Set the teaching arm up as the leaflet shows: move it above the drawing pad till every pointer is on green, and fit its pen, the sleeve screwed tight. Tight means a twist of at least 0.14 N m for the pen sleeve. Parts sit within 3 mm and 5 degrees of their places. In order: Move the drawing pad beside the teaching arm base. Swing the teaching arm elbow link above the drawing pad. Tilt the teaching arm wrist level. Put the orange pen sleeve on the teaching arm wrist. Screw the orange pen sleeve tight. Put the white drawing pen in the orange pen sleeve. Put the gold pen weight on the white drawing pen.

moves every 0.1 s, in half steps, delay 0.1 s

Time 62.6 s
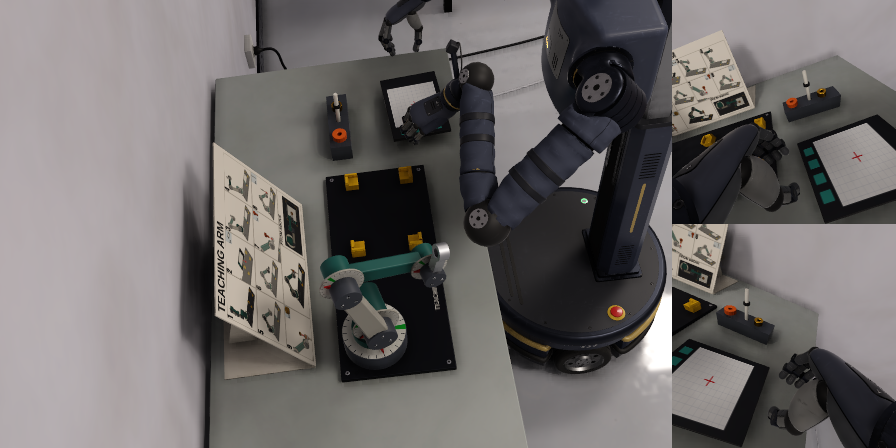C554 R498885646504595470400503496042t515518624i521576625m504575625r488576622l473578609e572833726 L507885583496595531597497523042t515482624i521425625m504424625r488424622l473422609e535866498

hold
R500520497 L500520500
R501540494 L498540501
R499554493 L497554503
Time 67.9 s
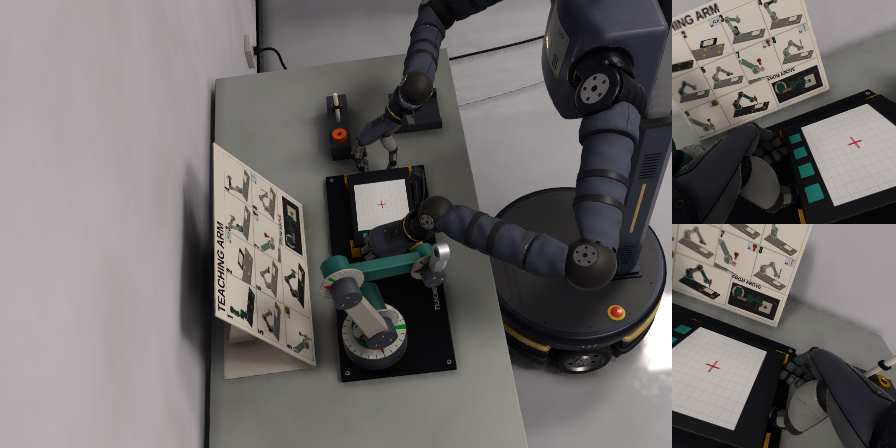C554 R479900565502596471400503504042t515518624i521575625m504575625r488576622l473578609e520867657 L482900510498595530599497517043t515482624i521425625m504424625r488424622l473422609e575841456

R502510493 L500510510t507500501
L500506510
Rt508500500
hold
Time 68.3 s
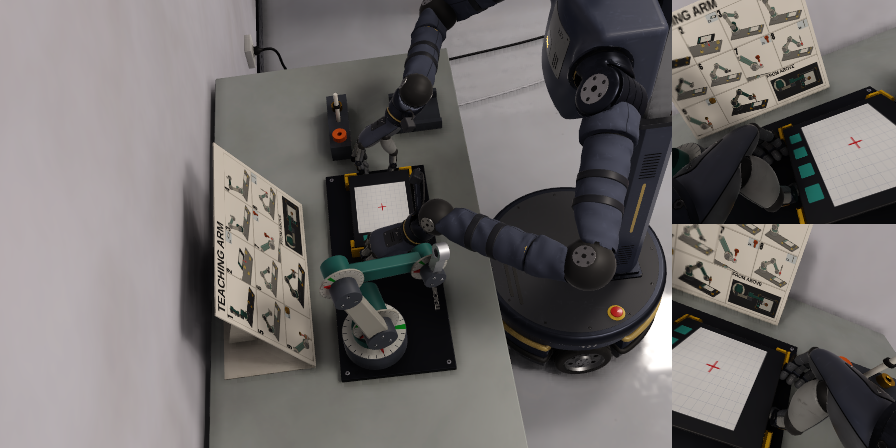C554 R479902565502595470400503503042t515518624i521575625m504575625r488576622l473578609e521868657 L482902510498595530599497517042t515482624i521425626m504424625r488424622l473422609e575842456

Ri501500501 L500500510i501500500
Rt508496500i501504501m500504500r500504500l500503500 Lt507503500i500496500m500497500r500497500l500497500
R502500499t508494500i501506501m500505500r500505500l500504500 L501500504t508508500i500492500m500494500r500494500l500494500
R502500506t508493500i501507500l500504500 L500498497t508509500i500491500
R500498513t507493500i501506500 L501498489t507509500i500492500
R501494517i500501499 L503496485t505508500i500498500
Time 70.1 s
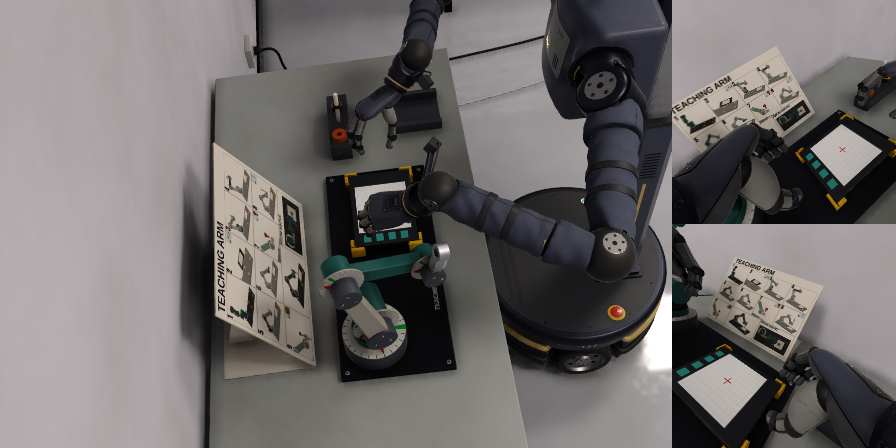C554 R479882566493590457408477468052t515513624i521580626m504580625r488581622l472582609e521861673 L487861503504597525598501483055t515488624i521418626m504418625r488418622l473416609e581829452

R501482494488472517500 L510418484497532503500
R501482494490472516500 L508424478495532504500e477486503
R499482496491470518500 L506434472495532504500
R501482494489470519500 L505442468497532503500
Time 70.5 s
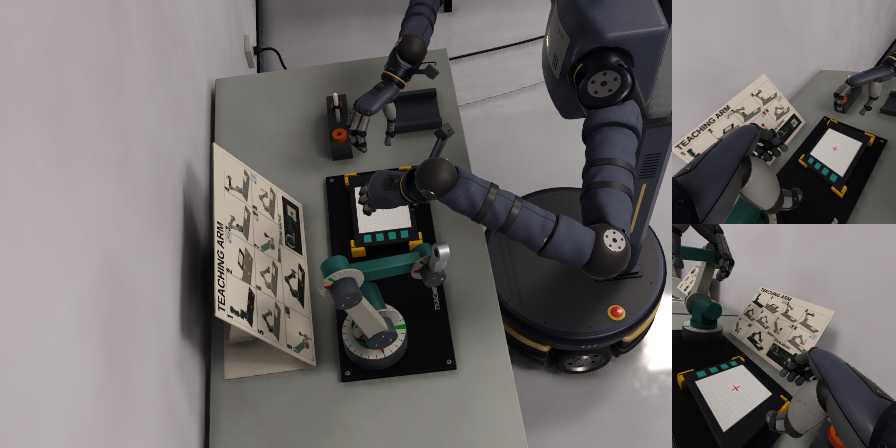C554 R479877565491585448421463452052t515513624i521580626m504580625r488581622l472582609e522859679 L490842499506598521592503460055t515488624i521418626m504418625r488418622l473416609e578826452

R501482494489472519500 L504454463496532501500
R501484494489472519500 L500460459494532502500
R501482494488470517500 L498466453495530504500
R501482492490470516500 L498470450495530504500
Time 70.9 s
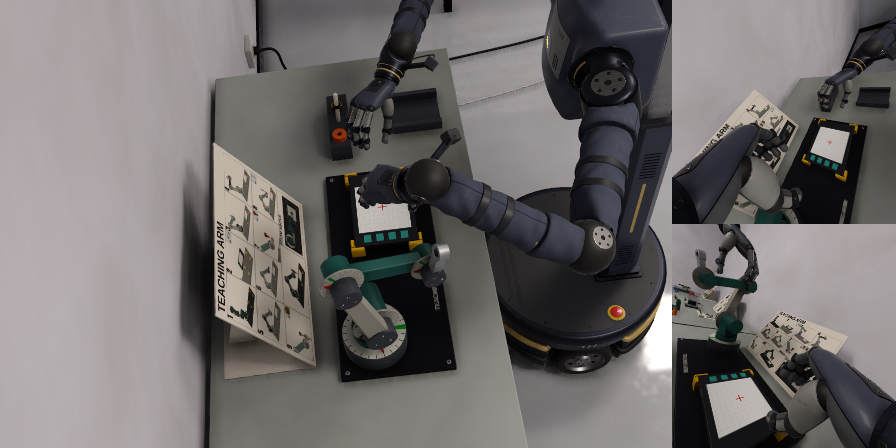C554 R479873563491580440440448439052t515513624i521580626m504580625r488581622l472582609e521853684 L491831491509598516579503439055t515488624i521418626m504418625r488418622l473416609e571825454

R501480492489472519500 L497472448495532504500
R499480493489472519500 L496474447494532502500
R496480495488472517500e466366468 L496476447494532502500
R496478498489472519500 L497480446495530504500
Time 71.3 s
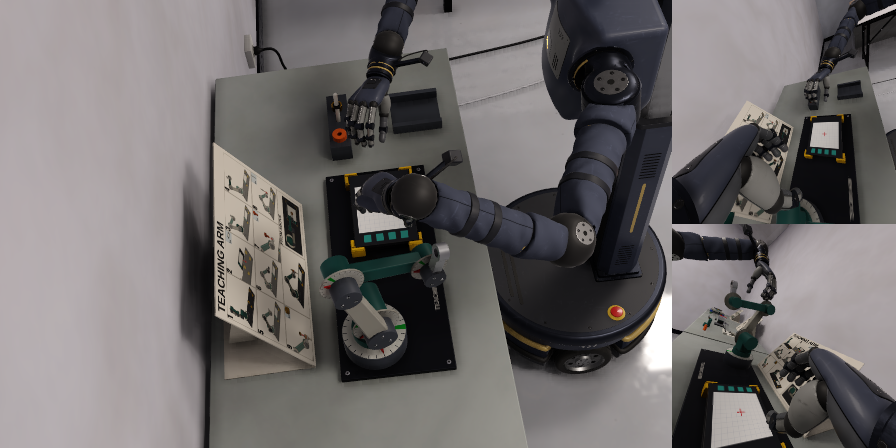C554 R480869561495574433462436433052t515513624i521580626m504580625r488581622l472582609e514831683 L490825479509599511562503422055t515488624i521418626m504418625r488418622l473416609e562823457

R503482495491470518500 L498488447494530502500e468468518
R502480493491472518500 L500494449494528502500e476460514
R502482493493472516500 L501508450497524503500e489462509
R502484493491474515500 L502524455497520503500e498472504
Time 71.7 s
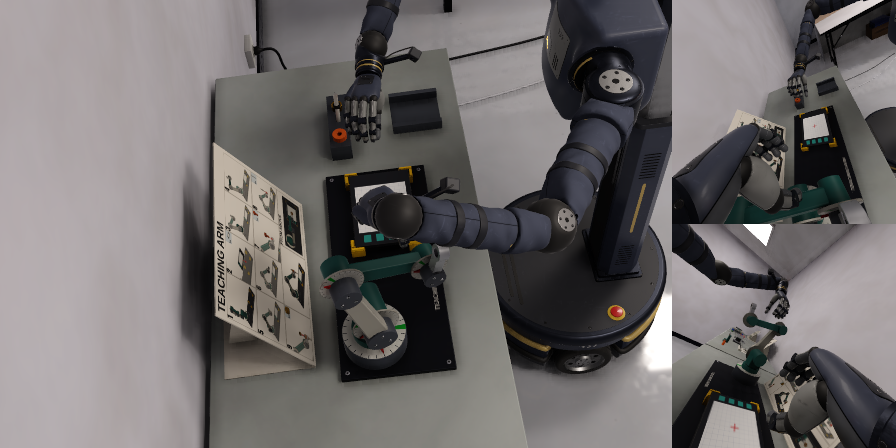C554 R479864560499568426486427433052t515513624i521580626m504580625r488581622l472582609e511815676 L490822467509599506543501410055t515488624i521418626m504418625r488418622l473416609e555816461

R502486493494480512500 L501530463496512501500e501482502
R502492496496486508500 L503526475497508500500e504496502
R502494499 L503514487498504501500e502500499
L500506497
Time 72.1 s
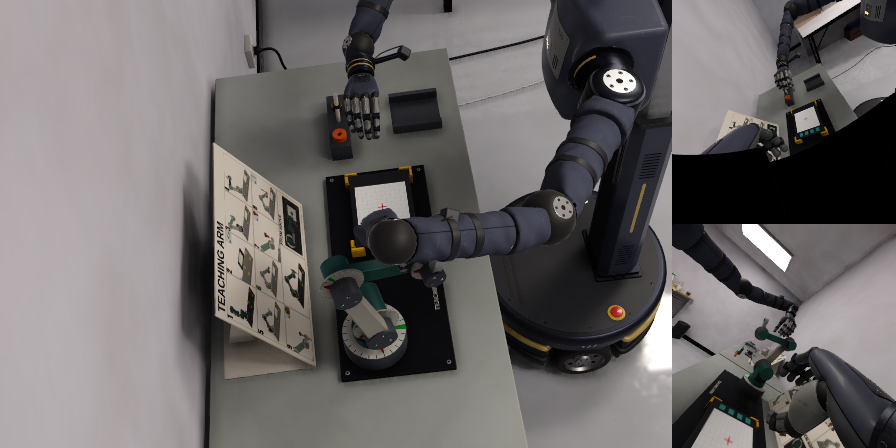C554 R480861558505565424504424435052t515513624i521580626m504580625r488581622l472582609e509812670 L490828459509600503533500406055t515488624i521418626m504418625r488418622l473416609e555812461

hold
hold
L503520503
L505542503
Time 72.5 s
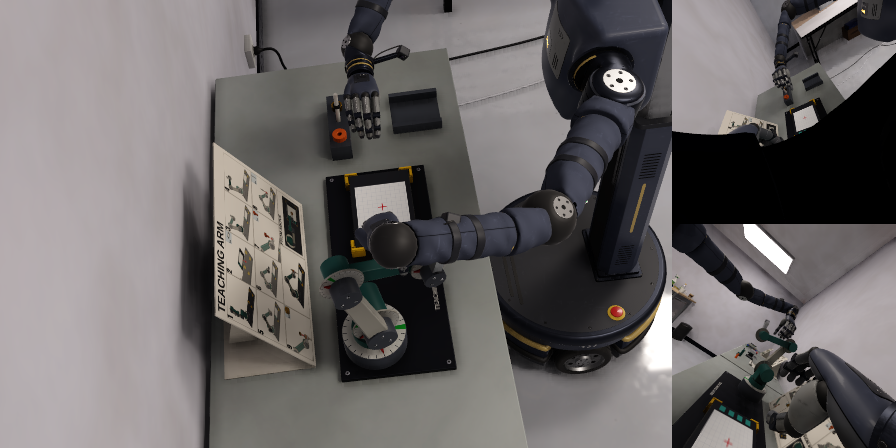C554 R480861558505564424504424436052t515513624i521580626m504580625r488581622l472582609e509812670 L490828459508600503532500405055t515488624i521418626m504418625r488418622l473416609e555812461

L507554502
L505554503
L505546503
L504536502
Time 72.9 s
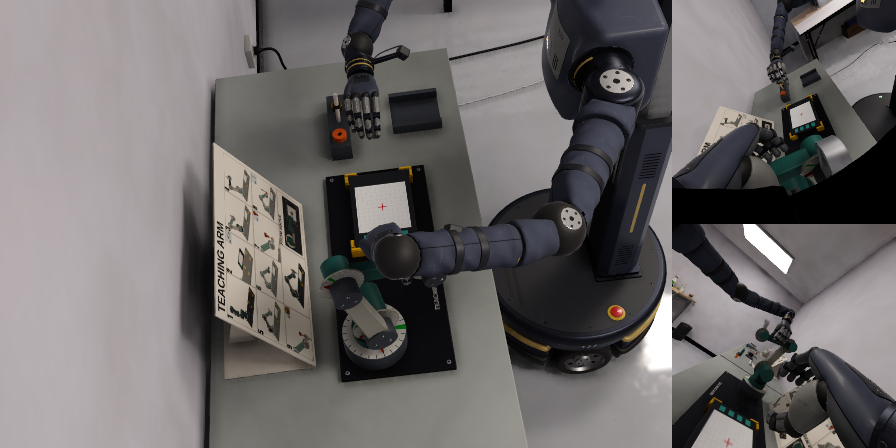C554 R480861558505565424504424436052t515513624i521580626m504580625r488581622l472582609e509812670 L491839459508600503532500405055t515488624i521418626m504418625r488418622l473416609e560818458

L503520500
hold
hold
Lt500496500i500504500m500504500r500504500l500505500
L498500501t500495500i500505500m500505500r500505500l500506500
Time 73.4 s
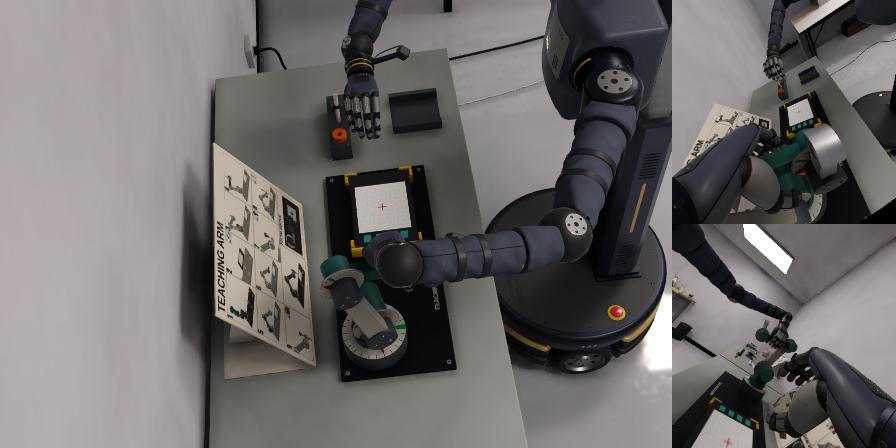C554 R480861558505564424504424436052t515513624i521580626m504580625r488581622l472582609e509812670 L492844459508600503533500405055t515488624i521418626m504418625r488418622l473416609e562820457

Li500505500m500505500r500505500l500506500
L500500500t500496500i500505500m500505500r500505500l500506500
Lt500496500i500506500m500505500r500505500l500506500
Lt500496500i500506500m500505500r500505500l500505500
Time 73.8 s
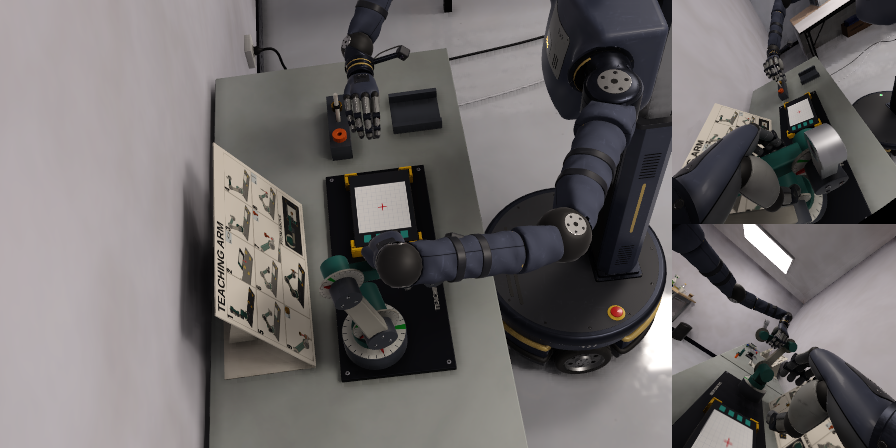C554 R480861558505564424504424436052t515513624i521580626m504580625r488581622l472582609e509812670 L492844459508600503533500405044t515483624i521425626m504425625r488424622l473424609e562820457

L498500507501492502500t500496500i500506500m500505500r500505500l500505500
L497500515503484500500t500496500i500506500m500505500r500505500l500505500
L497498518503476500500t500496500i500506500m500505500r500505500l500505500
L494498518501470502500t500495500i500506500m500505500r500505500l500505500
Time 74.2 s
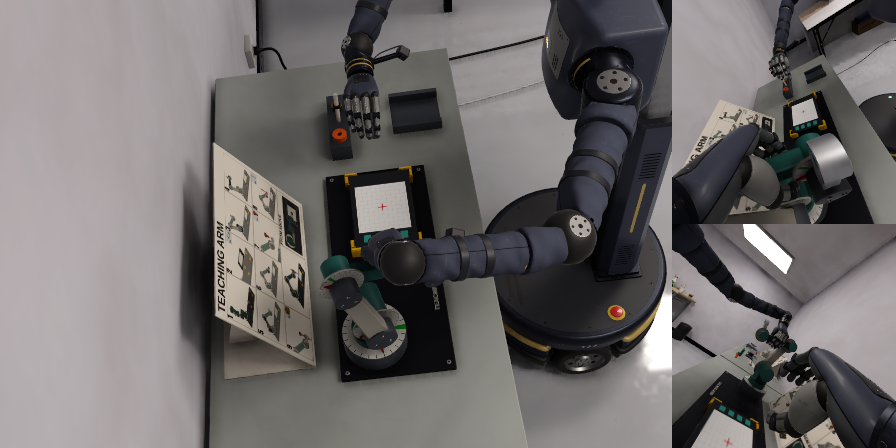C554 R480861558505564424504424436052t515513624i521580626m504580625r488581622l472582609e509812670 L491844462508600505540501408032t515478624i521432626m504431625r488431622l472430609e564821457

L494498518501468502500t500499500i500506500m500505500r500505500l500505500
L492498522501466502500t501498500i500506500m500505500r500505500l500505500
L490498526501466502500i500506500m500505500r500505500l500505500
L489500527501466502500t505494500i500507500m500505500r500505500l500505500
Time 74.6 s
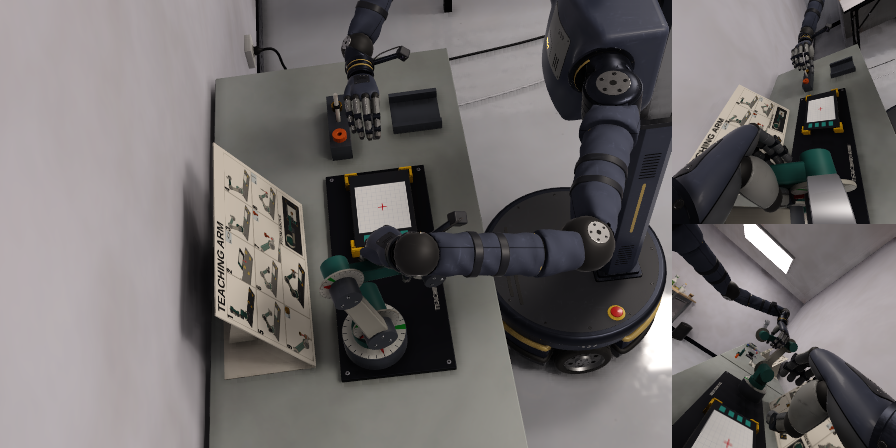C554 R480861558505565424504424435052t515513624i521580626m504580625r488581622l472582609e509812670 L490844464505600507562502421034t509487625i521439626m504437625r488437622l472437609e571821454

L487500528501464502500t507493500i500507500m500505500r500505500l500505500e527496491
R499500506 L484500531501464502500t508494500i500507499m500505500r500505500l500505500e522496492
L482498532501464502500t508494500i500505499m500505500r500505500l500501500e519498495
L483498529500464500500t509494501m500505500r500505500l500498500e514498499
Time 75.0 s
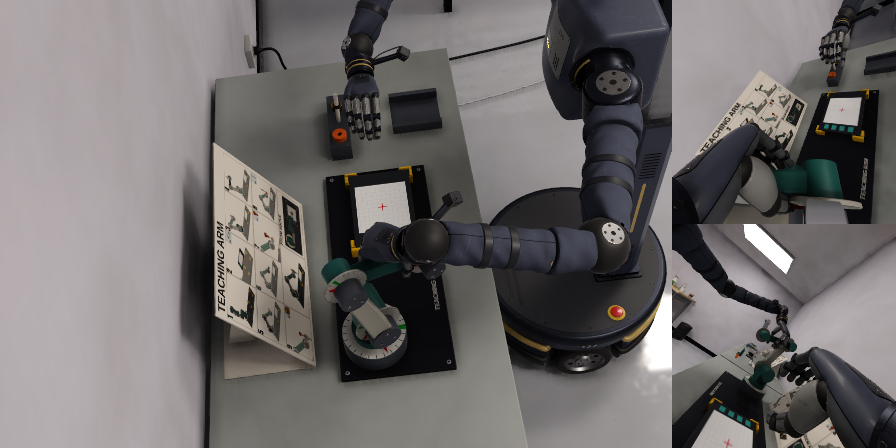C554 R480861558505565424504424435052t515513624i521580626m504580625r488581622l472582609e509812670 L487844467503600509580503440033t506494623i521448626m504443626r488443622l472443609e577821453

L480498526500464500500t509493501m500506500r500506500e512498498
L479498525500464503500t509486501i500503499m500501499r500507500l501500500e510498500
L479498525500464503500t510470498i499510496m500503497e507498499
L478498523500462500500t511457492i498516492m500505495
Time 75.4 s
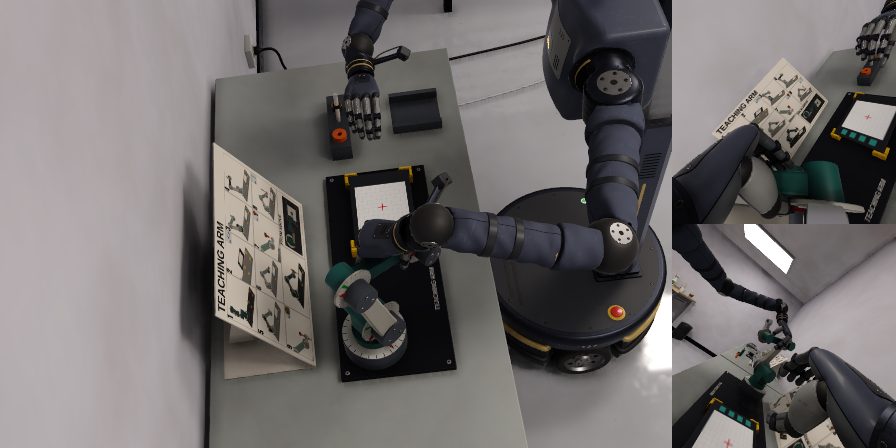C554 R480861558505565424504424435052t515513624i521580626m504580625r488581622l472582609e509812670 L484844470500600510593504463030t506495623i521451625m504448625r487450622l473441609e580821452

L474498521500462500500t511455490i498515492m500506496l500501500
L469498520498464501500t510457489i499511495m501508498r500502500
L470496517500464503500t508461489i498511495l500502500
L467496514500464503500t507464490i498513493l501502499
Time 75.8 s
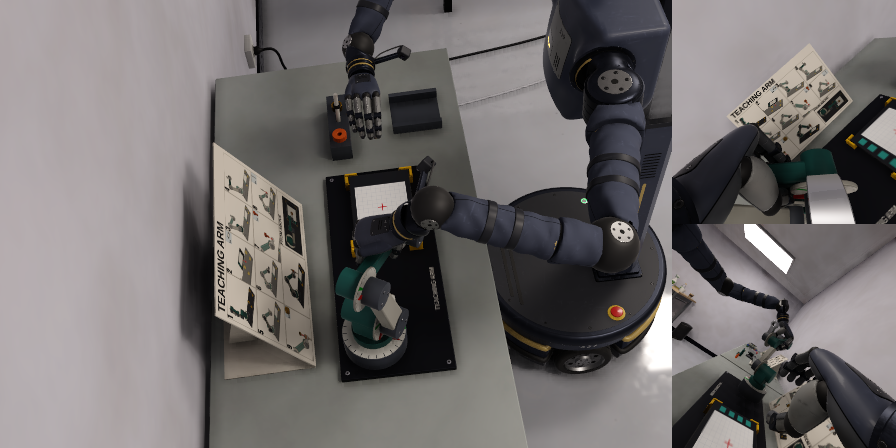C554 R480861558505565424504424436052t515513624i521580626m504580625r488581622l472582609e509812670 L480845472498600509599503489011t510483623i520458622m505455621r487452622l472441609e580821452

L466496509500464503500t506465490i498516491
L467496506498464501500l502502499
L468498505498466501500t506464490l501500500
L470498504500470503500
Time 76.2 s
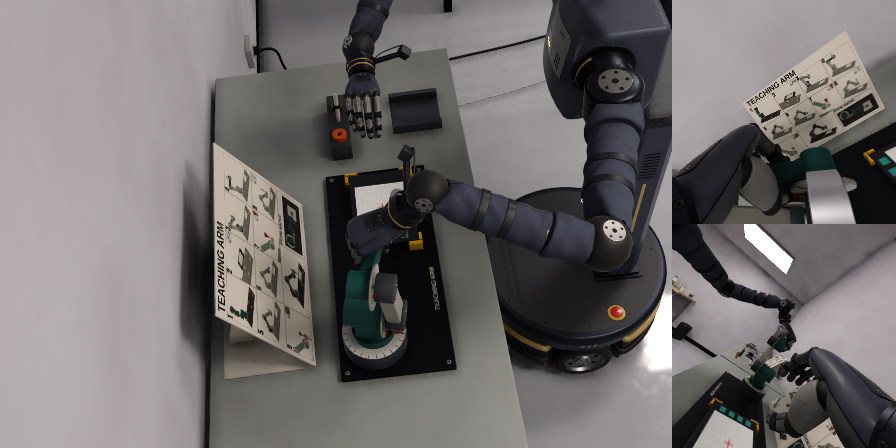C554 R480860558505565424504424436052t515513624i521580626m504580625r488581622l472582609e509812670 L476845473495600508599504515011t510483623i520458623m505458621r488453622l473443608e577821452

L473498501498476501500
L477498500498484501500t506464490
L481498502498492501500
hold
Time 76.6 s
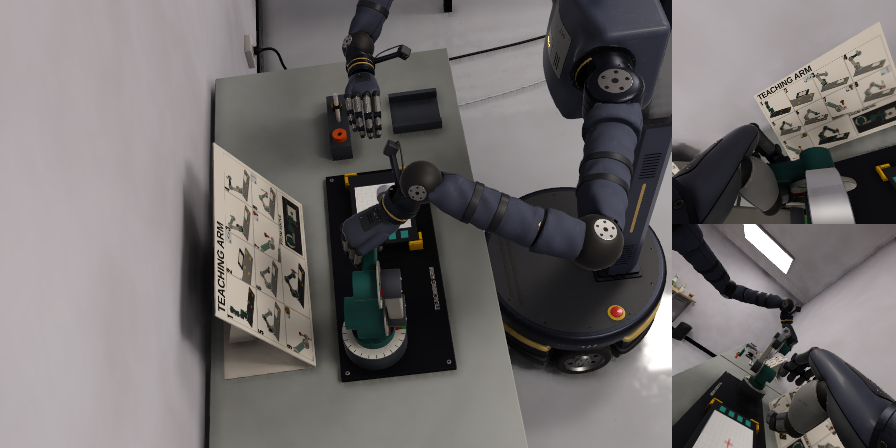C554 R480860558505564424504424436052t515513624i521580626m504580625r488581622l472582609e509812670 L473844473493599507595505530011t510483623i520458623m505458621r488453622l473442609e574821453

L486498501500500500500
Li498517490l501500500
hold
L491494502503506500500
L495488504507514499500
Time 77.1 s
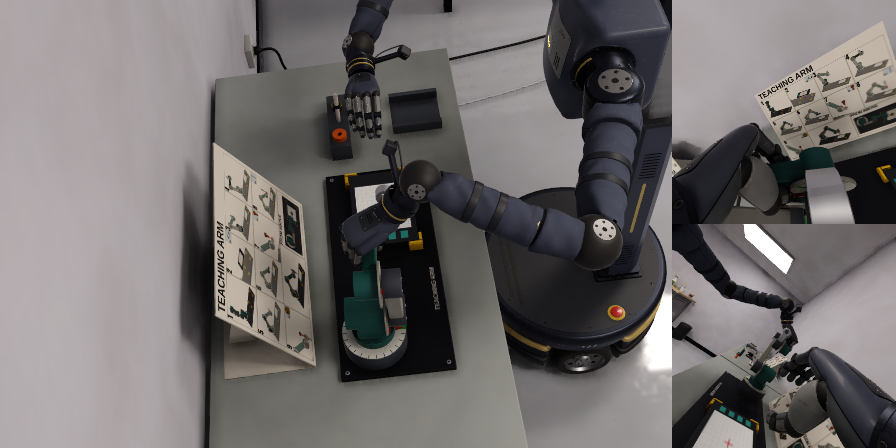C554 R480860558505565424504424436052t515513624i521580626m504580625r488581622l472582609e509812670 L473844473493599507595505531011t510483623i520458623m505458621r488453622l473442609e573821453

L498478507513518500500
L500466510520516502500t504466491i498519489l499500500
L500452510527510504500
L499440511532504505500t507464489i498517491
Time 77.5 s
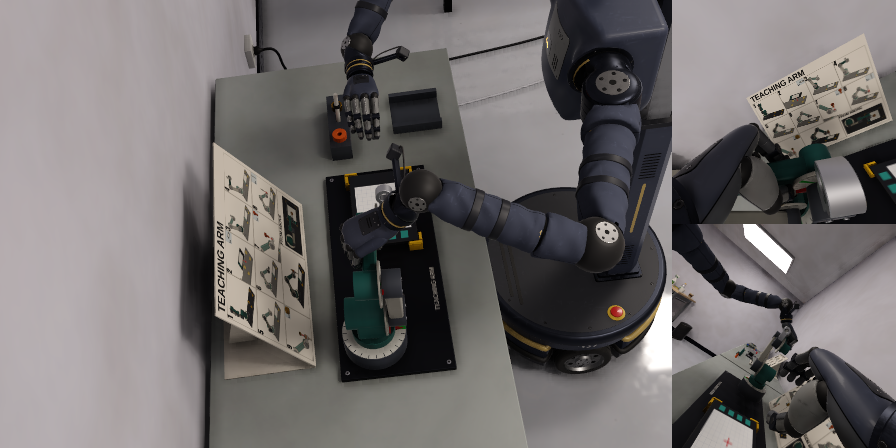C554 R479861558505565424504424435052t515513624i521580626m504580625r488581622l472582609e509812670 L474844474495598517598502521010t511481624i520454624m505458621r488453622l473442609e575821453

Re501500502 L498428507535502502500e496488501
L498430501535502502500
L496438498532502502500
L495448497530502502500
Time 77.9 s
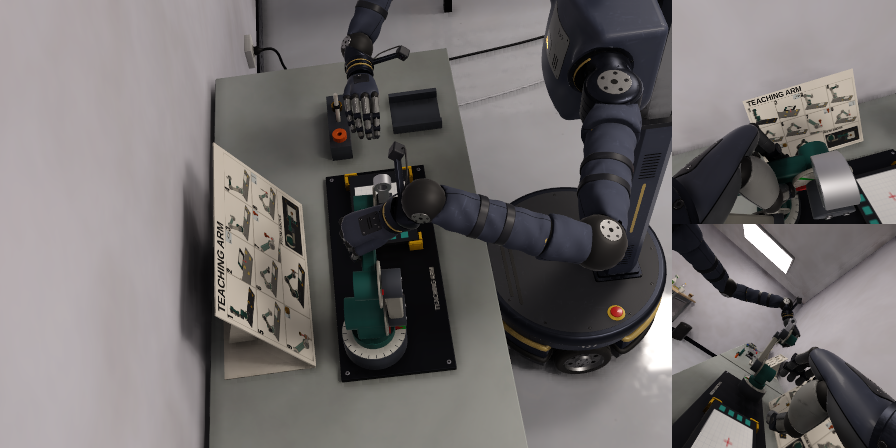C554 R480861558505565424504424436052t515513624i521580626m504580625r488581622l472582609e509812670 L474834476493591541598498520010t513480624i521453625m505457621r488453622l472442609e576820453

L496456495523502502500
L496464495517500502500
L496472495
hold
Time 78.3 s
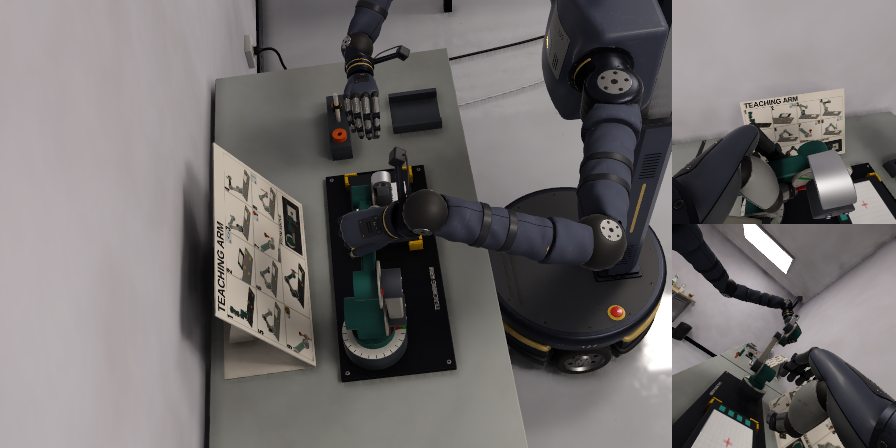C554 R480861558505565424504424436052t515513624i521580626m504580625r488581622l472582609e509812670 L474829476493583555598495520010t513480624i521453625m505457621r488453622l472442609e575820453

L497480497501502502500
hold
hold
L499486511497508503500
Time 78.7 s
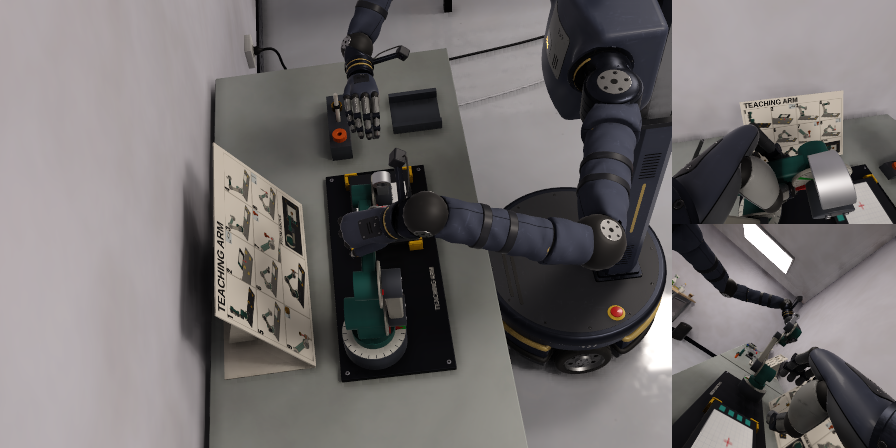C554 R480861558505565424504424436052t515513624i521580626m504580625r488581622l472582609e509812670 L474828476493582556598495520010t513480624i521453625m505457621r488453622l472442609e575820453

L500492528494516505500
L501500548491524505500
L500508567485528504500t507471491i497521489l501501500
L497520579476520502500t509476492i497523488
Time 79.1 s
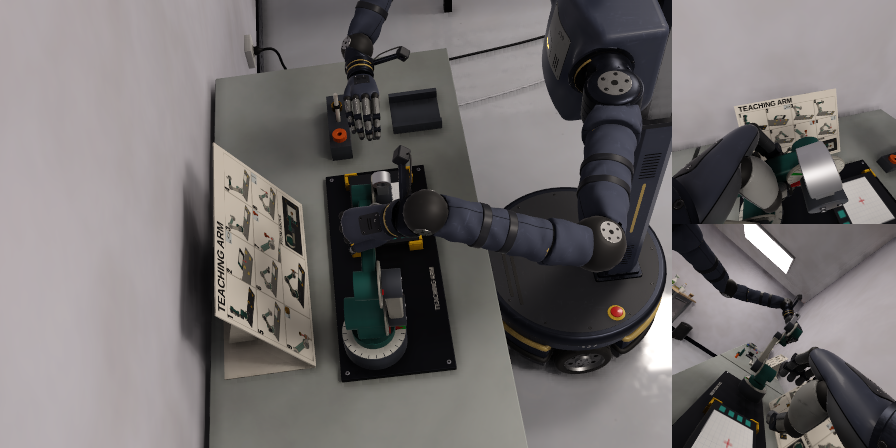C554 R480861557505565424504424435052t515513624i521580626m504580625r488581622l472582609e509812670 L475829479495584554599498511004t510473622i521451625m505458621r488453622l472442609e575820453

L495530589469510500500t508474491i497520490
R502498512 L494536587463504499500
L493540583463502499500
L493544577463502499500e466496512
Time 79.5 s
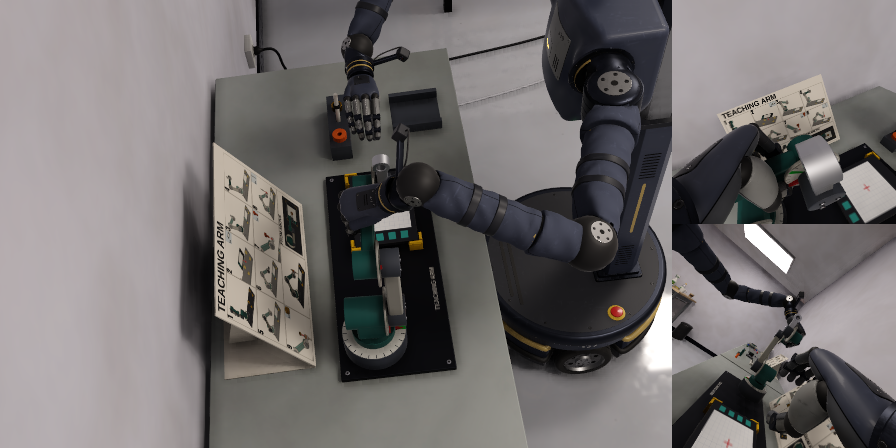C554 R480861557505565424504424435052t515513624i521580626m504580625r488581622l472582609e509813670 L475836491498594535600500505003t510473622i521452625m505458621r488453622l473443609e571820454

L493550575462502497500e462498513
L491554569462502497500e454504516
L490558564463502496500e449506520
R497500505 L491560559463502496500e446506523
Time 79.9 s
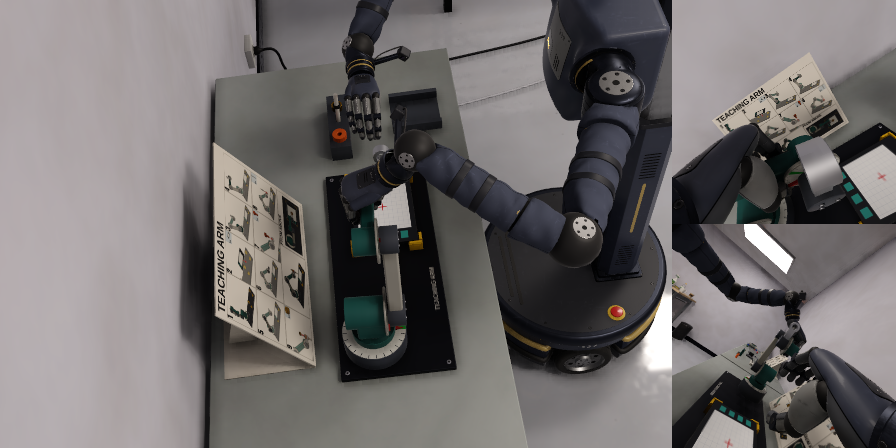C554 R480861558505565424504424435052t515513624i521580626m504580625r488581622l472582609e509813670 L474846501499600509600501506003t510473622i521452625m505458621r488453622l473443609e564820456

L490564554463502496500e445506527
L491568549462502495500e443510531
R497500505 L490570544462502495500e441518535
L490570539465502495500e447520533
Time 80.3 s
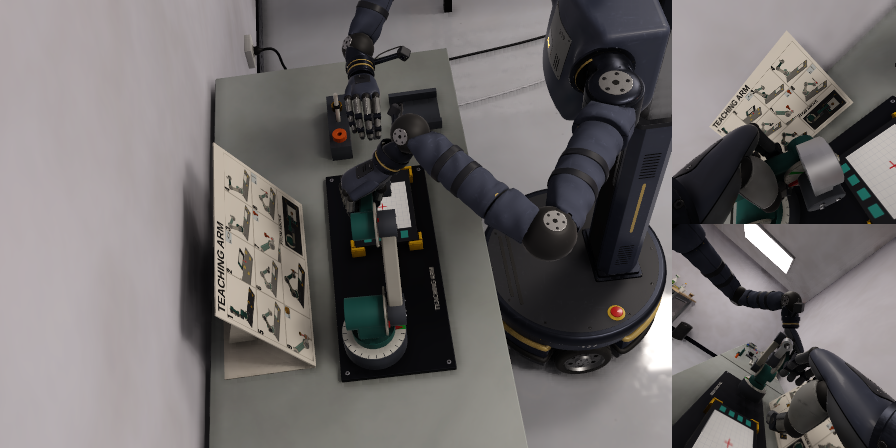C554 R480861558505565424504424435052t515513624i521580626m504580625r488581622l472582609e509813670 L473859507501599483600500507003t510473622i521452625m505458621r488453622l473443609e554822461

L492564532468502495500e449520536
L493552526475502497500e461518529
L493538523483502498500e470512524
L495524519490502498500e480508516
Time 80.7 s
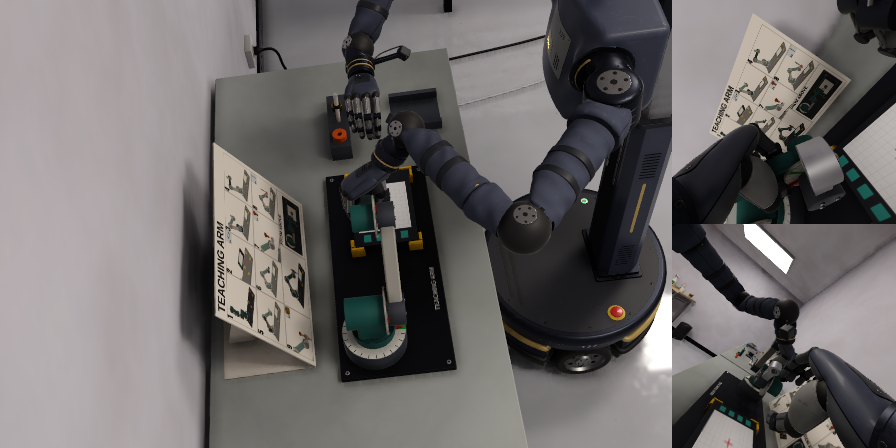C554 R480861558505565424504424435052t515513624i521580626m504580625r488581622l472582609e509812670 L472871510502592462600501508004t510473622i521452625m505458621r488453622l473443609e546825467

Le486502511
hold
hold
L493506516499500496500
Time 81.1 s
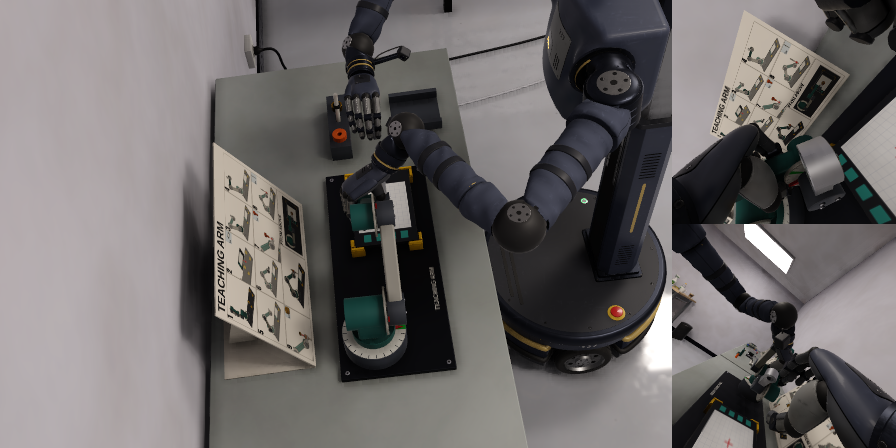C554 R480861558505565424504424435052t515513624i521580626m504580625r488581622l472582609e509813670 L472873510502591458600501508004t510473622i521452625m505458621r488453622l473443609e544826468

L489506514
hold
hold
L496506514499502498500
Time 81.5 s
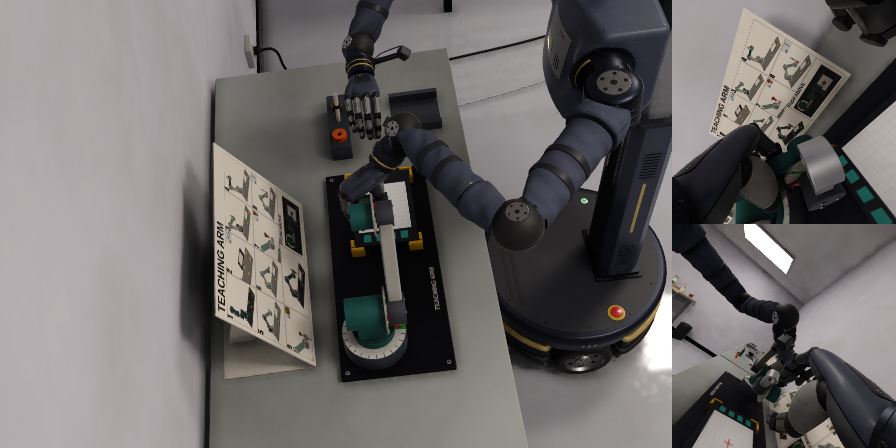C554 R480861558505565424504424436052t515513624i521580626m504580625r488581622l472582609e509813670 L471873510503591458600500509004t510473622i521452625m505458621r488453622l473443609e544826469

hold
R497500500 L496504514
R498500478498500501500 L499494508497502497500
R498502453 L501486502495504497500
R500502433 L500484503
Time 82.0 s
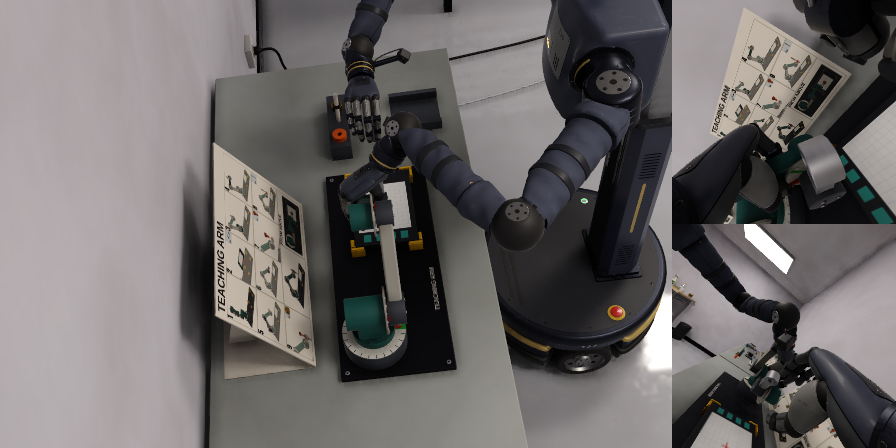C554 R480861554505564424505423436052t515513624i521580626m504580625r488581622l472582609e508813669 L471873510504591458600500509004t512473622i522451625m505458621r488453622l473443609e544826468

R504500422 Lt505474492
R506506428
R506516444498500501500 L500486503
R502528480
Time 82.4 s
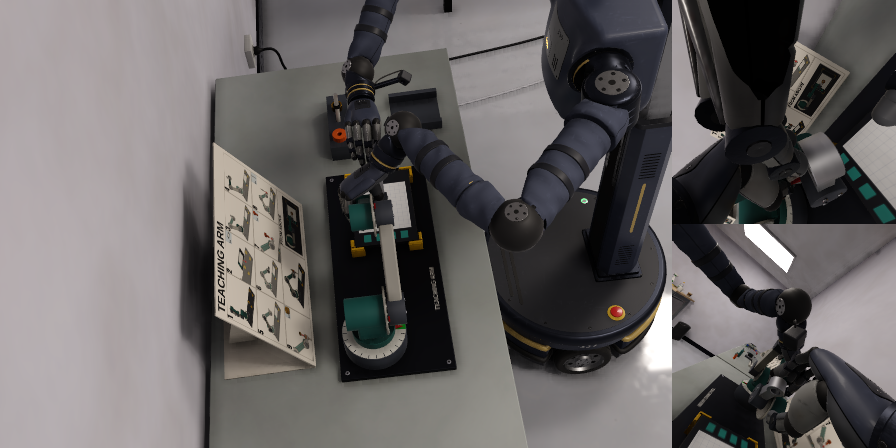C554 R480862538505564424505423436052t515513624i521580626m504580625r488581622l472582609e506817656 L472872510504590456600500507004t513473622i522450625m505458621r488453622l473443609e544826468

R500534516 Lt503474491
R500536531e501516514
R499546537 L499488506
R500550536i500492499m500491499
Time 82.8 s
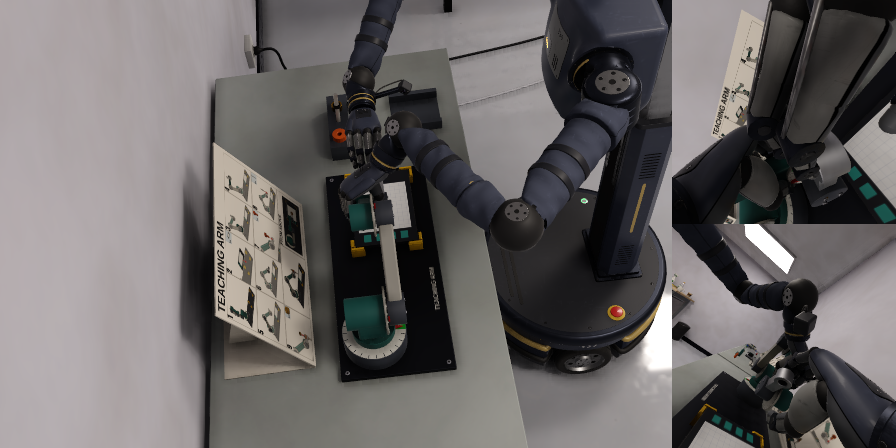C554 R480868540505563423505423437060t515513624i521587626m504589626r488581622l472582609e505821654 L472872510503590456600500507004t514473622i522450626m505458621r488453622l473443609e544825468

R501550527i500490499m500487499 Lt502475491
R503536516i501489499m500485498
Ri501489499m500484498
Ri501490500m500484498
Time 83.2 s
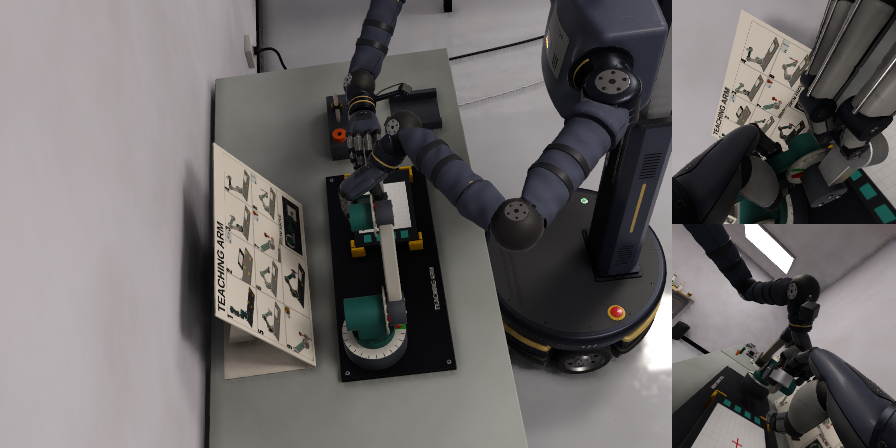C554 R479874543505563422505422437057t515513624i520584625m504587625r488581622l472582609e506825656 L472872510503590456600500508004t513473622i522450626m505458621r488453622l473443609e544825468

Ri501490500m500484498
Rm501485498 Lt501475491
Rm501485498
hold
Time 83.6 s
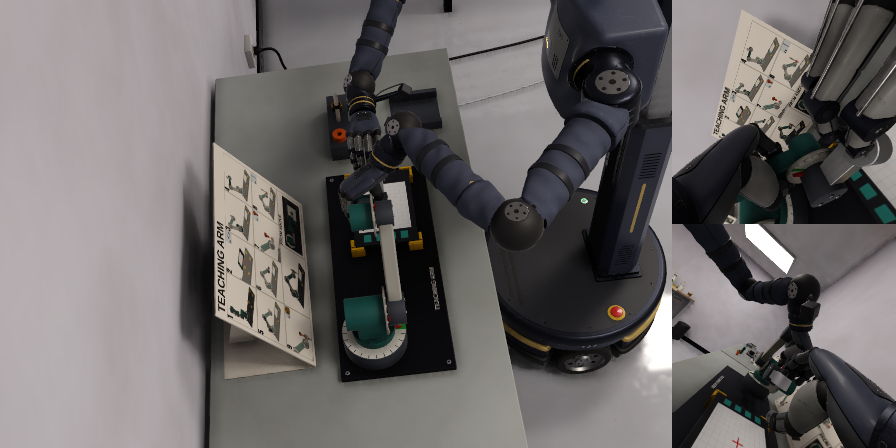C554 R479875543505563422505422437053t515513624i520580625m504582625r488581622l472582609e506826656 L472872510503590456600500508004t513473622i522450626m505458621r488453622l473443609e544825468

Ri501493499m500486498
Rm500486498
R503512507
R503518507i501495500
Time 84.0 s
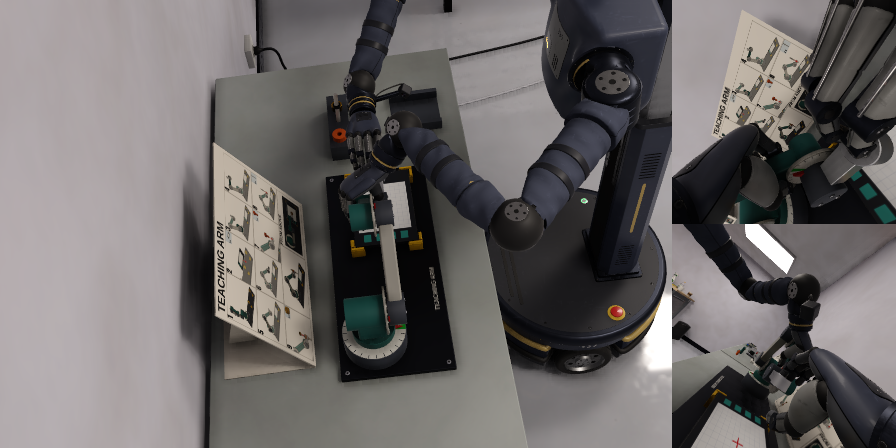C554 R479875543505563422505422437051t515513624i521578625m504581626r488581622l472582609e506825656 L472872510503590456600500508004t513473622i522450626m505458621r488453622l473443609e544825468

R503522510i501496500m500486497
Lt500475491i496521490
R503514507i501496500
Ri501497500
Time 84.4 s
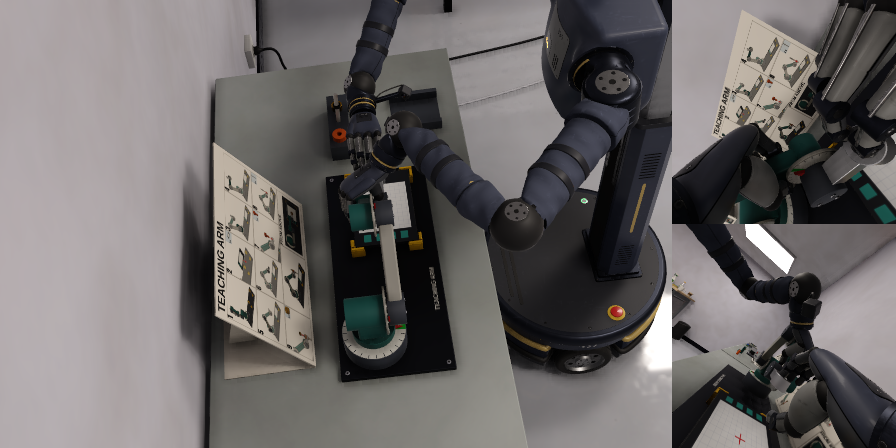C554 R479876544505563422505422437051t515513624i521578625m504581626r488581622l472582609e506826656 L472872510503590456600500508004t513473622i522449626m505458621r488453622l473443609e544825468

hold
R503508507m501486496 L501498502t499481495i497516493
R502494519i501498500 L503494500t500493499i499506498
R502478534503502497500i500498500m501486496 L507490499t500501500i500499500m500499500r500499500l500499500
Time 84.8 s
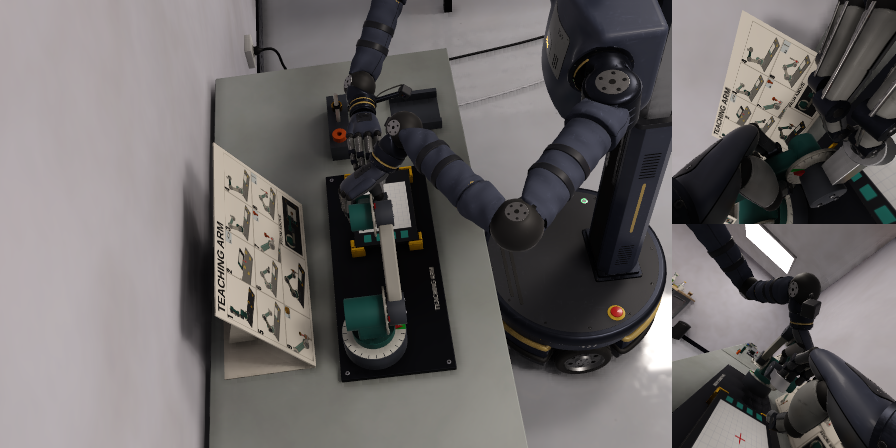C554 R480876544505563422505422437050t515513624i522578626m504579625r488581622l472582609e506826656 L472872510503590456600501507005t512473623i521449626m505458621r488453622l473443609e544826468

R503472549506508495500i500499499 L509490498t501502500i501498500m500497500r500497500l500498500
R509472559509516492500i499503500m500501501 L512490498t500503499i500497500m500496500r500496500l500497500
R514478566512524490500m499510503 L514492499t500503500i500497500m500495501r500495500l500495500
R518484567514528489500m499512503 L516492500t501510500i501481497m501480503r500484500l500488500
